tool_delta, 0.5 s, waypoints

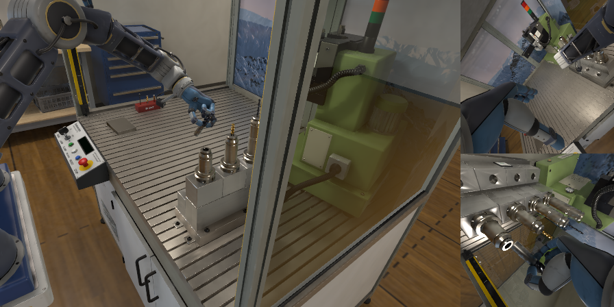R -42 368 715, 25 46 -85, 88 26 40, 6, tips 14 24 91, 16 47 92, 6 38 53, -9 36 47. L -413 117 839, 0 100 0, -80 0 -60, 81, tips 13 10 103, 18 -89 104, 3 -89 105, -11 -90 102. Camera 755, 4 54 84, 100 -7 0

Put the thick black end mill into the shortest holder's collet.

R485508529500500500494t499503498i501492495m500500500r500499501 L500500500500500500500
